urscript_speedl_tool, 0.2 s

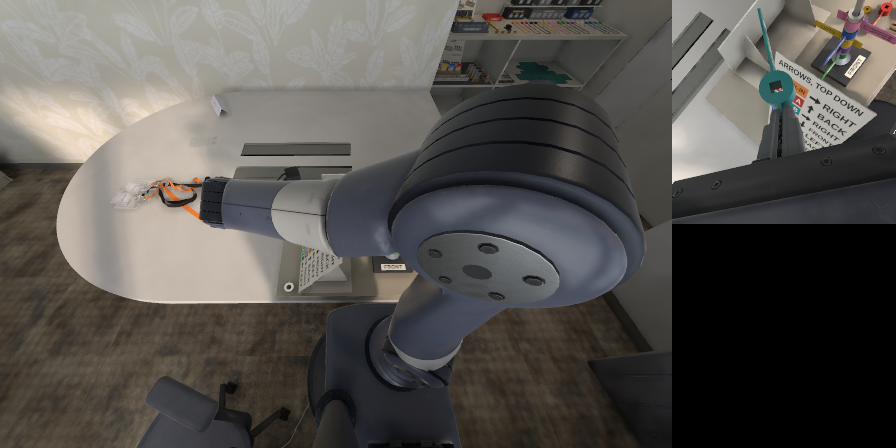R -80 442 332, 39 77 51, 79 0 -61, 2. Base. Head 0 56. Camera 818, 0 83 56, 100 0 0

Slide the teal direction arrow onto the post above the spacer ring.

speedl(in_tool([0.092, 0.080, 0.071, -0.37, 0.01, 0.48]), a=5)
rq_move(255)
set_base([0.000, 0.000, 0.00])
set_head([0.00, 0.00])
